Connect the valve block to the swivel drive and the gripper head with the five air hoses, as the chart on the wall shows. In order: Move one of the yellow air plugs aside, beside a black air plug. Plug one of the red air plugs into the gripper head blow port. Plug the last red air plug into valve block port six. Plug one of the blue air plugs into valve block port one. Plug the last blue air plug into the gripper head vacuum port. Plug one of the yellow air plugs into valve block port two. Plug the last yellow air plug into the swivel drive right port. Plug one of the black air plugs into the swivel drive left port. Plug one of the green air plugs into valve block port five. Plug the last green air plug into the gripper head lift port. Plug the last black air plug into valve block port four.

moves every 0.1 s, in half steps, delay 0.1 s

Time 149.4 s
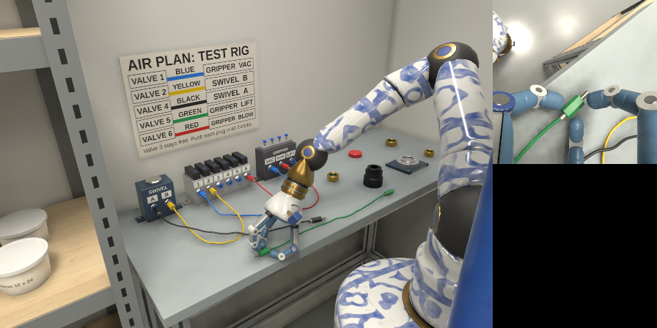C524 R500629414453582467417472549030t500478632i520512632m481513632e597532429

Rt500504501i493496500m506495500
Ri496498500m503496500
Rt500504500i496497500m503497500
R497504500t500503500i496497500m504497500
Rt500503500
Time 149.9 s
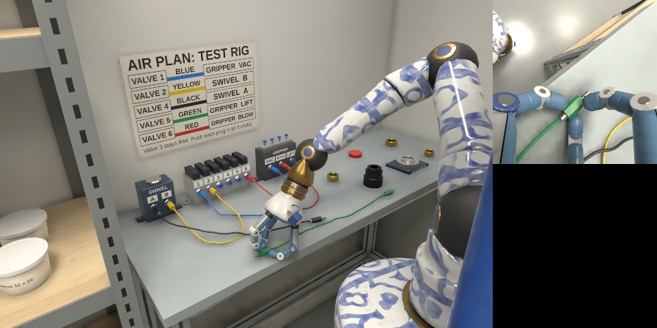C524 R500630414453582467417472549020t500482632i515509632m485510632e597532429

Rt500503501
Rt500502499i496498497m503497497
hold
hold
R497500500i499499499
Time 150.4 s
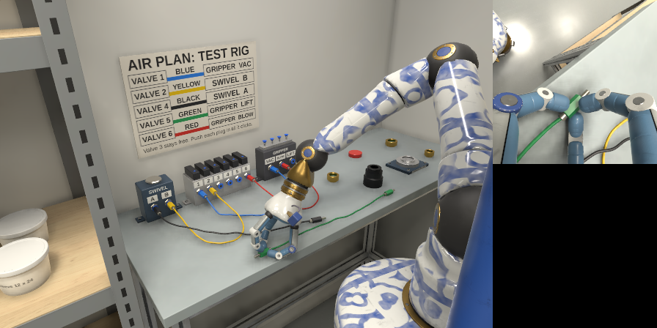C524 R500630414452581467418471549013t500484632i511506631m488508632e597532429

R497492500
R500484500t500503499i499499501m503496498
R504474502i497499499m504496498
R507468502t500504498i496498498m505496497
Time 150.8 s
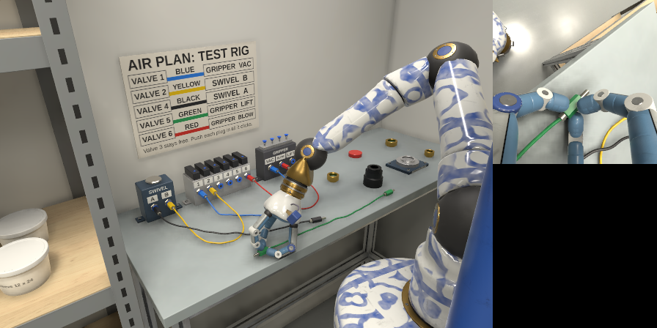C524 R500628414452581467418471549012t500484632i510506630m488508632e598531429

R507464505t500505497i495498497m506495496e525492486
R508464506t500506497i496498498m507494495
R507478505i497498499
Rt500507496m508493493
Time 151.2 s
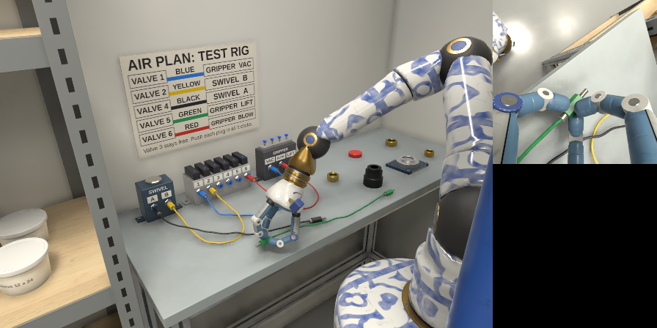C524 R501621415452581467418471549009t500485632i507504629m488508632e602529426

Ri497498499m509492493
Rt500506497i499499501m507493494
R498494501501502502500t500504497i501500502m505494495
R495468512501508502500t500503498i503501503m504494496
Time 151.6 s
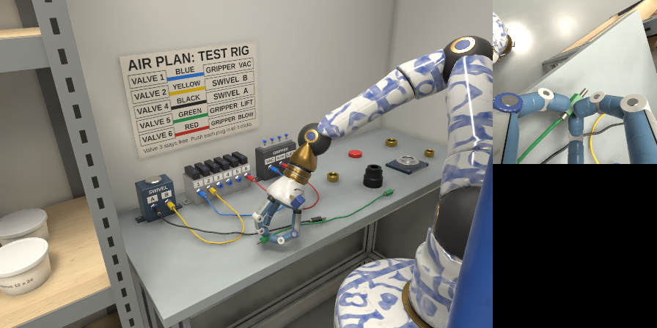C524 R502620415452581467418471549008t500485632i506504629m489508633e603529426

R491440523503514503500i504502503m503495497
R489422533508528506500t500502498i504502503m502495497
R485416539512542508500m502496497
R482424544513550510500
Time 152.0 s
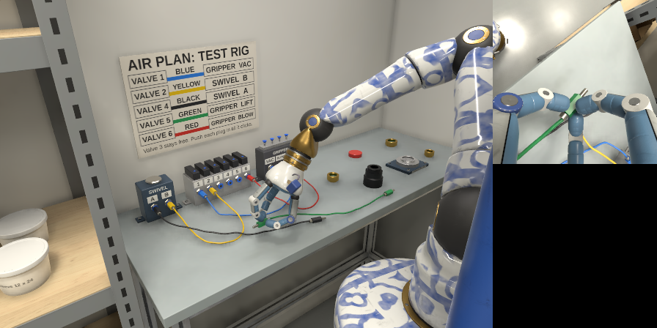C524 R500609420447581475425468557011t500485632i509505631m488508633e605522419

R479440552515552508500t500504498i498499499m504495496
R477458559516552507500t500506497i494497496m507493494
R475474560516552507500t500507496i493496494m508492493
R475488563517554504500i495497496
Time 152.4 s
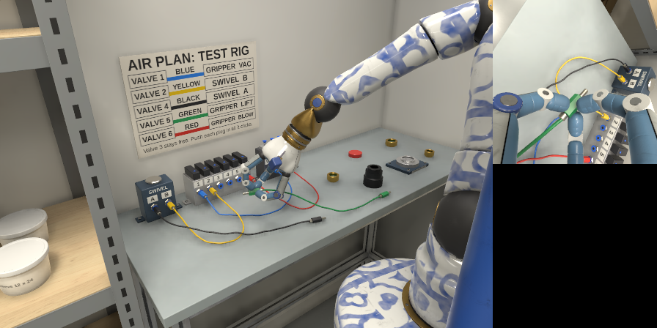C524 R495596431439579505451457576011t500485632i509505631m488508633e600506402

R476498562517550501500t500506496i498499499
R480500548514538501500i502501503m506493494
R489496530511524501500t500505497
R495500522507518499500i503502504
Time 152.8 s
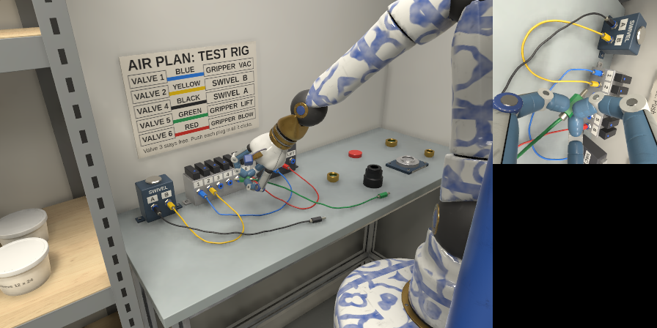C524 R490595444443576532478448583008t500485632i506503628m488508633e579497388

R496502520507518499500m505493495
R493502519506516498500t500504497
R494500518506516498500i502501501m504494495
R497500521504518499500t500503498i502501501m504494496
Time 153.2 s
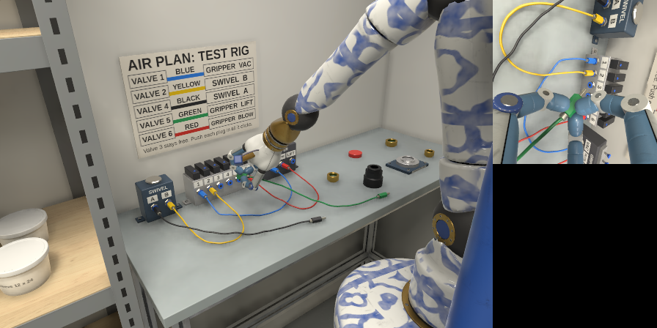C524 R489595448448574542488445583010t500485632i508504631m488508633e569496382

R495500522507518499500
R495502525506518498500t500505497i499499500m505494495
R494504526507518496500t500506496i497498498m507493494
R495506528507520496500
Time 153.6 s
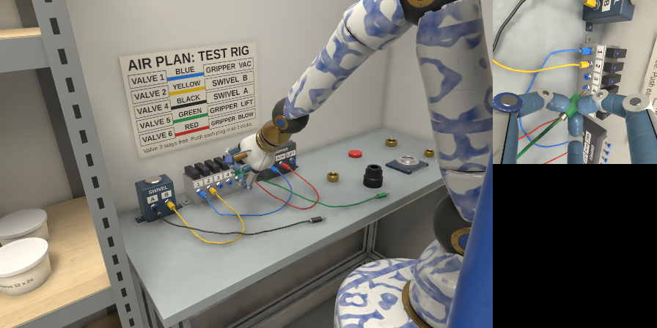C524 R487596453454573551498442582011t500485632i510505631m488508633e558497376

R494504526509520498500
R495512541509528495500i499499500m506493494
R498524562512542492500
R510540568515550490500
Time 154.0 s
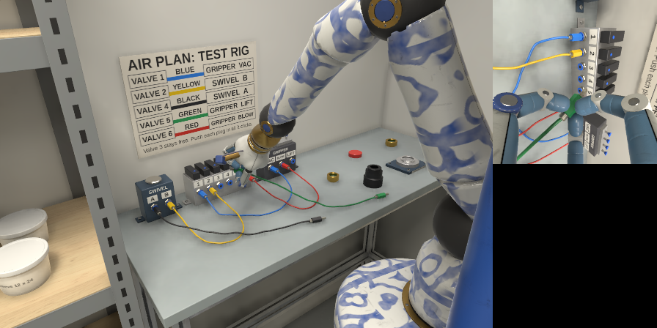C524 R486597460464571561510438578010t500485632i508504630m488508633e543501369

R532554559517552489500
R535568557515542490500
R519578557509528492500t500505497
R503572550503516495500
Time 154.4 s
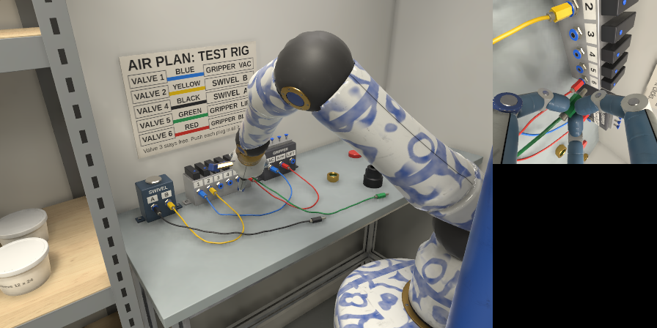C524 R491607473492566575530430565010t500485632i508504630m488508633e515521362

R492558541i500500501
R491534523502502499500m505493495
Ri501500501
Rt500504498i502501502m504494496
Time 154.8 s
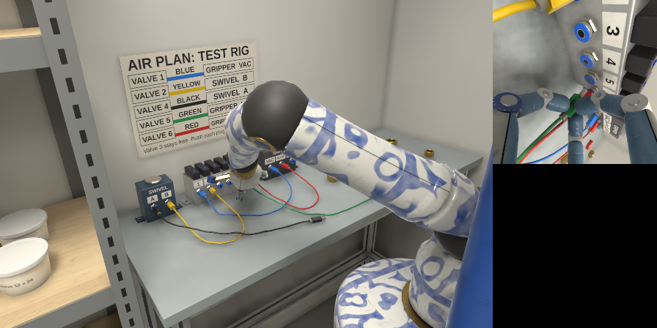C524 R490618482499565576533428561010t500485632i508504630m488508633e506535367

Rt500503499m503495497
Rt500503498
Rt500503498
Ri501500500m503496497
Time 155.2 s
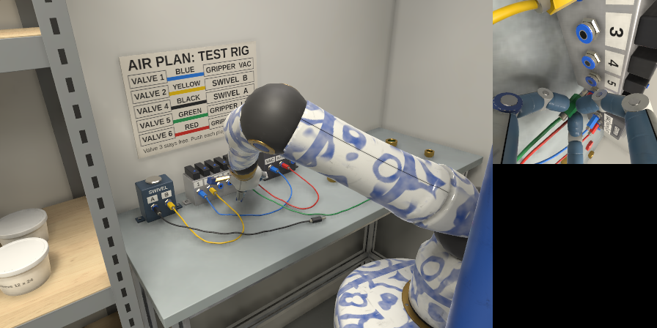C524 R490619482499564577533428561011t500484632i510505632m488508633e506535367

R500502503500498500500
R495502510499496498500
R492502515499494498500
R493502511
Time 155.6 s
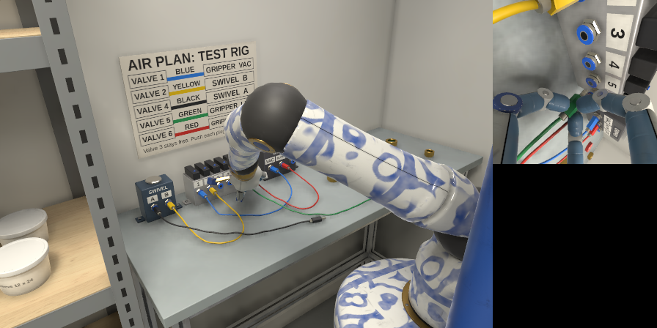C524 R489619483498565576532428562012t500485632i510505632m488508633e506535369

R494500505498498501500
R495498507
R496498508i499500500
hold
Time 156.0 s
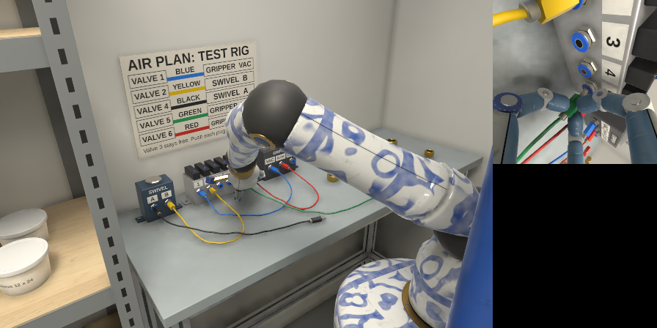C524 R488619485497565576530428563012t500485632i510505632m488508633e507534371

Ri498500499
hold
Ri499500499
R498500501t500504498i498499498m505495496
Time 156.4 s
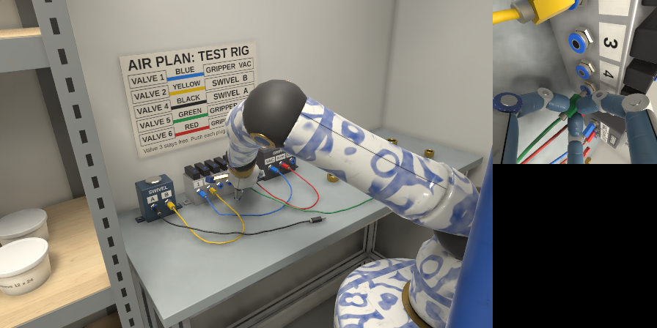C524 R488619485497565576530429563011t500485632i509505631m488508633e507534372

R497500503504498502500t500507496i494497495m508493493
R497500503507496505500i493496495m510492492
R497500505508496506500t500509495i494496496m511491491
R495500507508496506500t500510494i495497497m513490489
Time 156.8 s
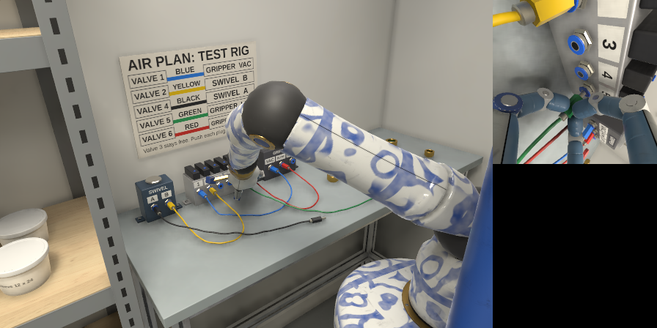C524 R487619485494563577531427561007t500485632i505503627m488507633e506535371

R495500507505496503500t500512492i495497497m515489487
R495500507504498502500t500513491i495497497m517488485
Ri495497498
Rt500514490
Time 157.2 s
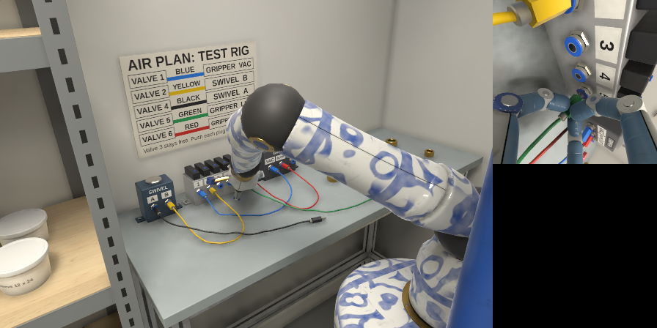C524 R487619486491560580531426559006t500485633i503501626m488507633e506536371

Rt500513490i497499500m516488485
Rt500512491i499500502m515489486
Rt500508495m510492492
Rt500502499i500500501m503498498
Rt500499500i501500500m499500500
Rt500498500i502501500m499501500
R500500503t500497500m498501500
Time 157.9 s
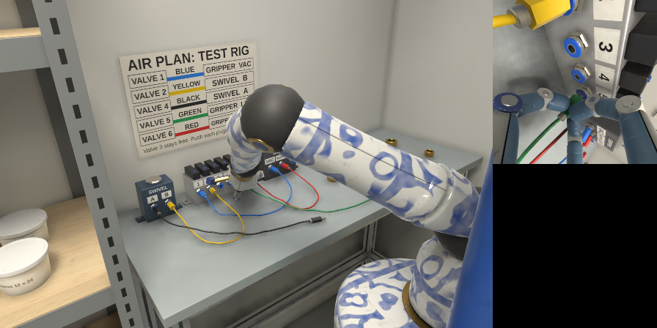C524 R486619486491560580531426559006t500484633i502501626m487507633e506536371

Rt500497500i503502500m498502500
Rt500497500i503502501m496502500
Rt500499500m497502500
Ri507504504m499500500
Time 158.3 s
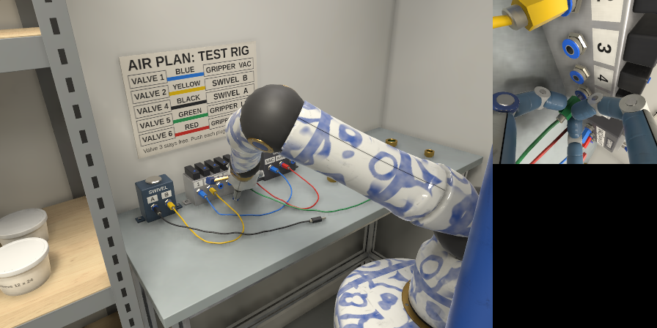C524 R486619487491560580532426559012t500481633i505503626m485509633e506536371

Rt500501500i508505505
R502500499500498500500i508505505
R503500497501496502500
R503502495504494502500i503502502
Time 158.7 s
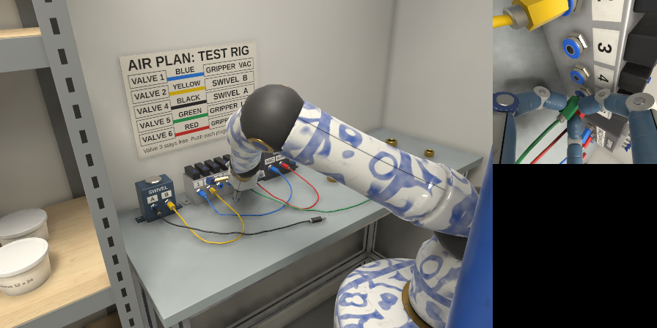C524 R486619487491560580531426559019t500481633i512507630m483509633e506536371

R507502489505492503500
R508504488507490505500
R509502489508490506500
R506502492507492505500
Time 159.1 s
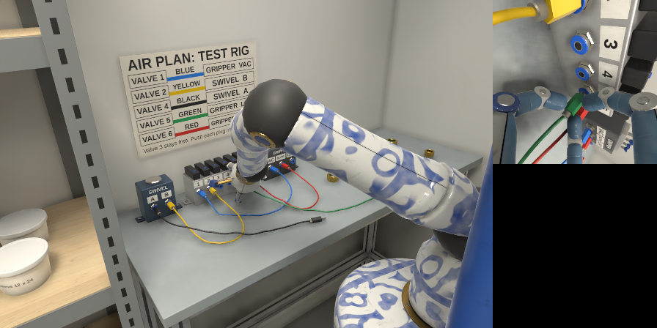C524 R487620485485556581530424558021t500481633i515509632m484509633e507534371

R503502495504494502500
Re496504495
hold
hold
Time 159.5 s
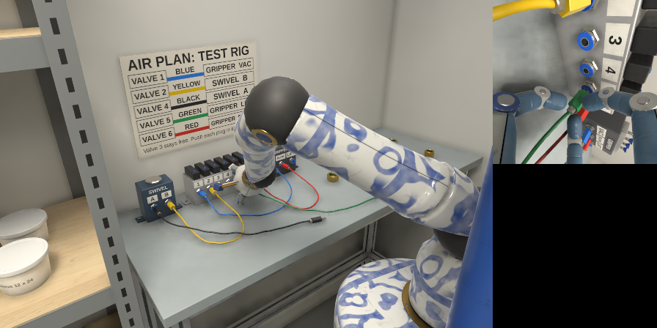C524 R488620484480553582529423557021t500481633i515509632m484509633e507534371

hold
Rt500505499i497498500m504498499
R502498499500502500500i496498500m505497499
Rt500505500i496498500
Rt500504500i496498500m504498500
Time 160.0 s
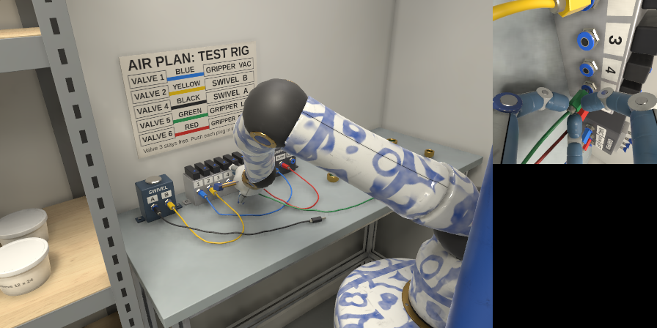C524 R488620484481553582529423557015t500485632i513508632m486508633e507534371

R498498504t500501499i498498498m503499498
R496498508t500506495i490494492m511494492
R493500511t500513490i483490485m518490484
R490500513t500519485i478488479m524487477
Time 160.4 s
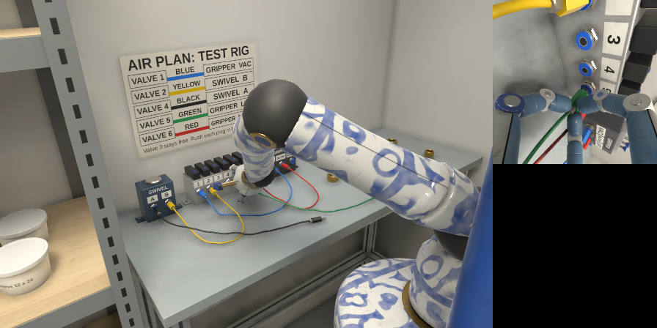C524 R488620484481553582529423557009t500486632i510505631m488506632e507534371

R489500518i480489482m525487476
R487498522t500520484i483490487
R487498519t500518487i492495497m523486478
R488496513t500516490i499499504m521487483
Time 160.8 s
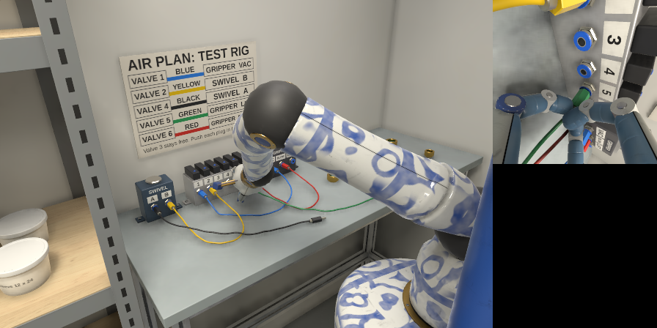C524 R488620486482554582529423557005t500489630i494497617m490507630e507535372

R491496505t500514492i502501505m518488486
R497496497t500512494i504502506m516489489
R499496496t500510495i506503507m513491492
R499498496t500508496i507504508m511492494
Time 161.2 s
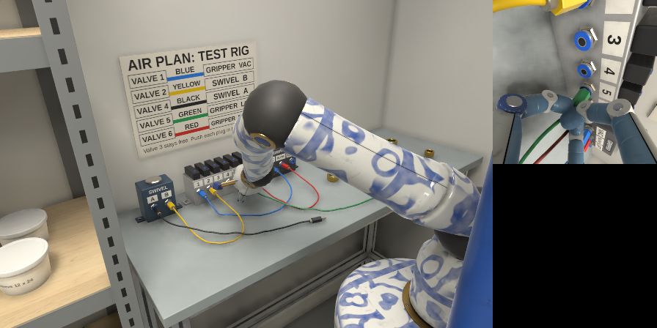C524 R488620485481554582529423557004t500489632i493496620m491507632e507535372

Rt500507496i508504508m509493494
R499498498t500506496i508504508m507493495
Rt500505497i508504509m506494496
Rt500504497i508504508m505494496
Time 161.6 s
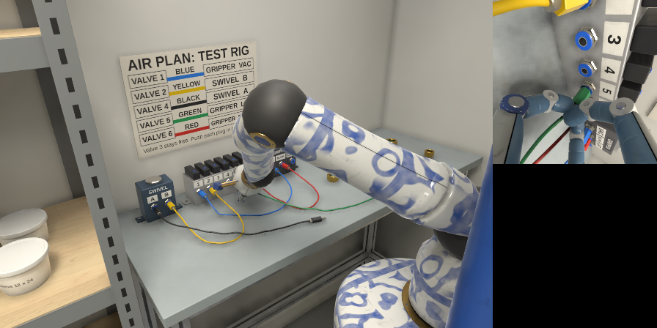C524 R488620484481553582529423557002t500490634i496498623m491508634e507534371

Ri508504508
Rt500500498i512506508m501497497
Rt500493499i518510509m494501498
Rt500488500i522512508m489504498
Rt500489500i519511506m489504499
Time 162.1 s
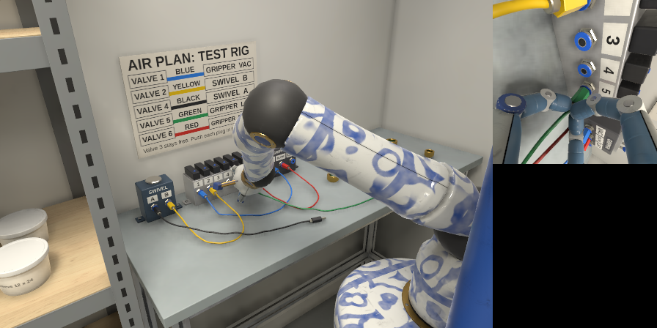C524 R488620484481553582529423557009t500485633i507504629m488508633e507534371

Rt500493499i510506502m493503500
hold
hold
hold
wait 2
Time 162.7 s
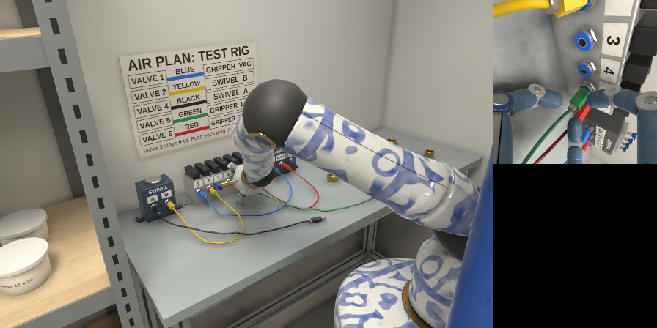C524 R488620484481553582529423557032t500476632i521512633m480512633e507534371

R502498499
R500494494497500500500
R499488490496502498500
R499482483492506496500
R499472474479510494500
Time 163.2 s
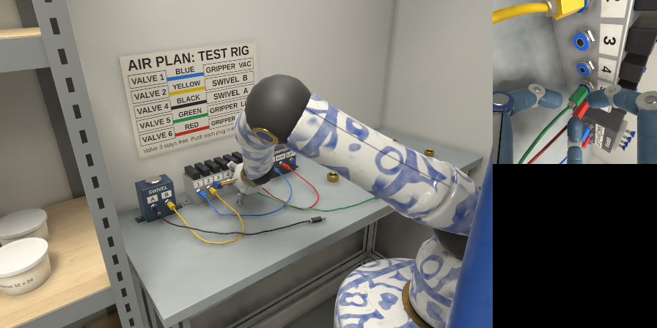C524 R488618483482555581529424558032t500476632i521512633m480512633e508533370

R506462466469516495500
R533462464469524495500
R557468468475530495500
R578482478482540500500
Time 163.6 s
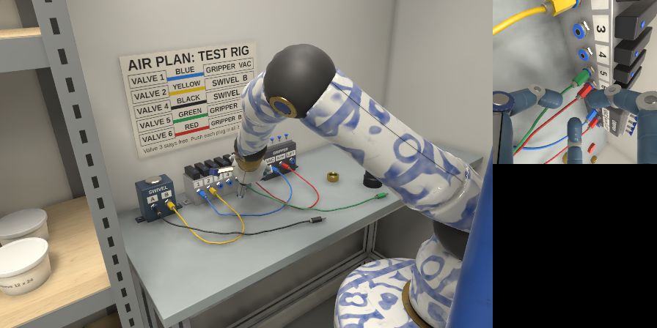C524 R492612476494570571535435567032t500476632i521512633m480511633e514523368

R590492489487550506500
R585500496491554511500
R581502497495554512500
R580502498498554513500
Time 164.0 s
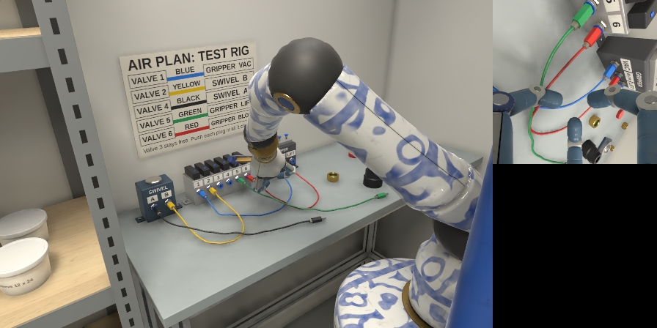C524 R511611473513577563560443556032t500476632i521512633m480511633e516521366

R574502498499554511500
R571500497500554513500
R571500497502554512500
R570500496503552510500
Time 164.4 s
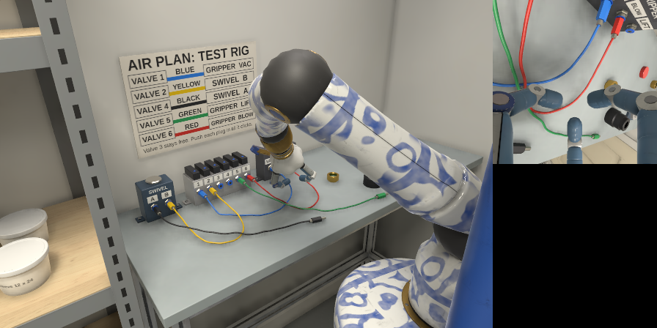C524 R527611473528579554582451529032t500476632i521512633m480512633e513524367

R568502497505552512500
R568502497505552512500
R573502496506554510500
R573502496508554509500
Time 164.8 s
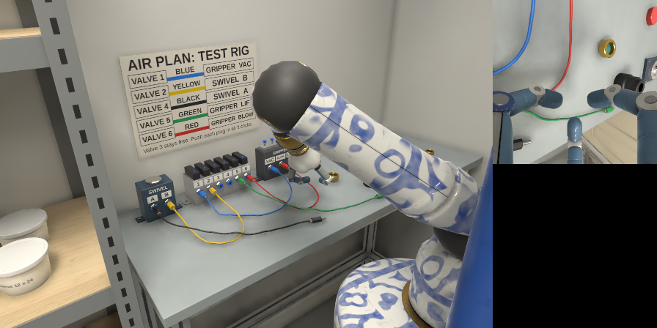C524 R542611472540581543591458494032t500476632i521512633m480512633e511528370

R576502493509552508500
R584502494509552508500
R590504495509550508500
R600510494510546505500
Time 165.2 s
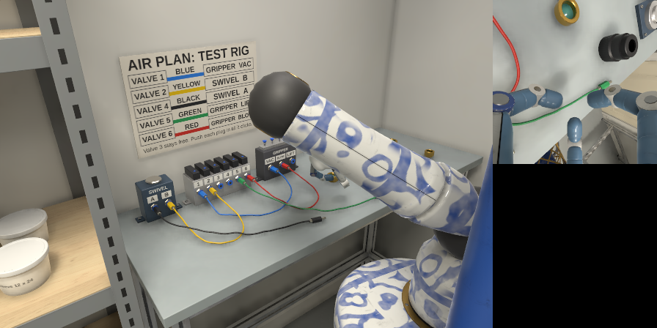C524 R559612471549582531584466457032t500476632i521512633m480512633e509533377

R602516497508536504500
R586528503504520502500
R562534505
R531524505
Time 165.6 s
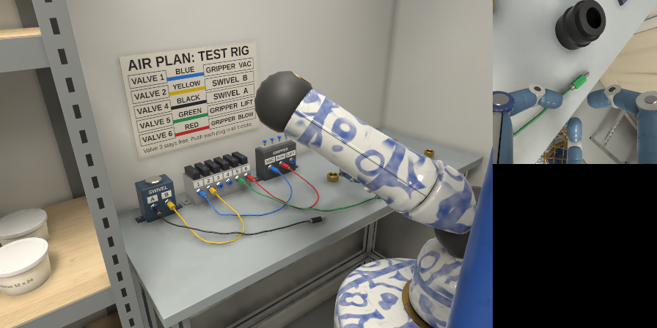C524 R578617471552582524573471439032t500476632i521512633m480512633e511535388

hold
R500500500
hold
R503502500
R516516507503500500500
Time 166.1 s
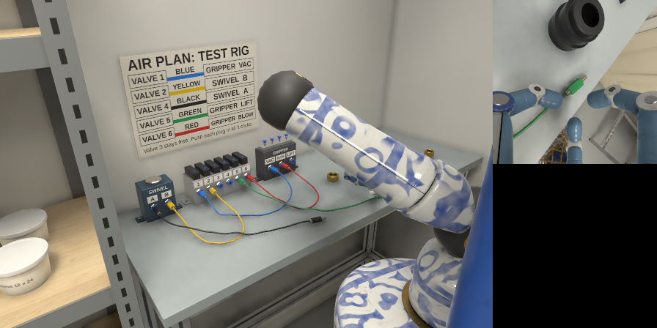C524 R581619471553582524574471439032t500476632i521512633m480512633e513535391

R530532511
R534538513
R527536511
R516530507
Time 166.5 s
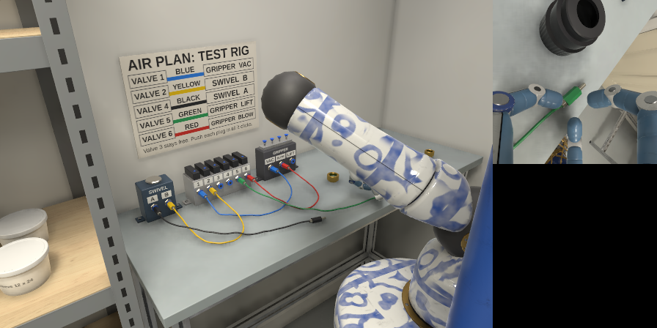C524 R586624473553581525573471438032t500476632i521512633m480512633e515536397

R511524504
R504514502
hold
hold
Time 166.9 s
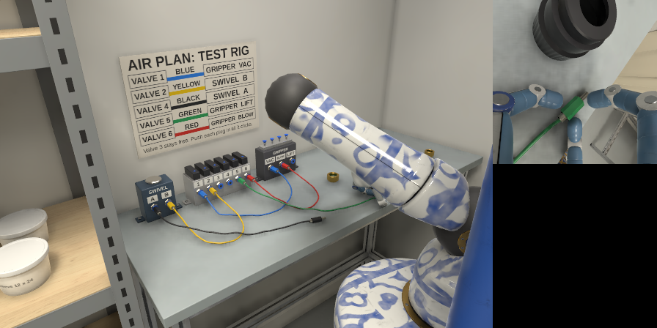C524 R588629475552581525574472438031t500477632i521512633m480512633e516538401

Rt500503501i497498500m502499500
Rt500505500i495497499m504497500
hold
Rt500504500i495497499m504497500
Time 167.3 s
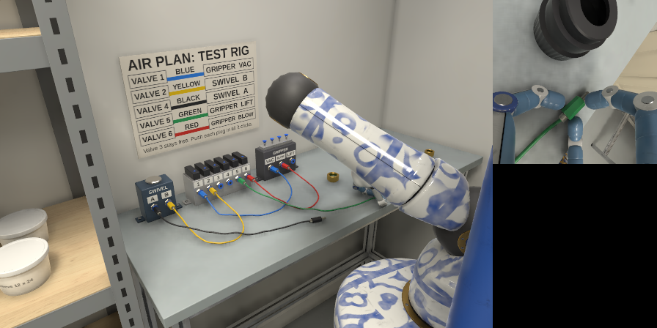C524 R588629475552582525574472438025t500480632i518510633m482511632e516537401

Rt500503501i496498500m504497500
Ri496498500m504497500
Rt500503500
Rt500502498i496497497m504497497
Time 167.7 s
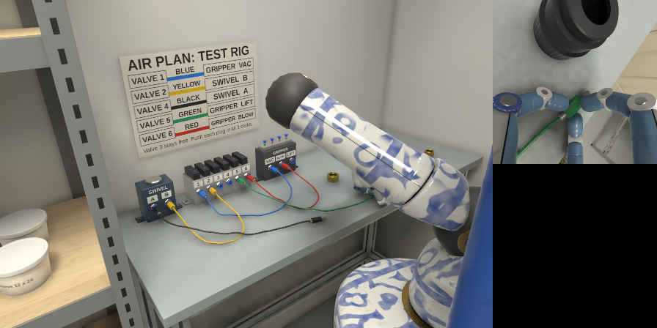C524 R588629474552582525574472438016t500483633i513508632m487508633e516538401

Rt500505496i493496495m507495494
Rt500501498i498499498m503497497
Rt500503499i499499500m504497498
Rm504496497
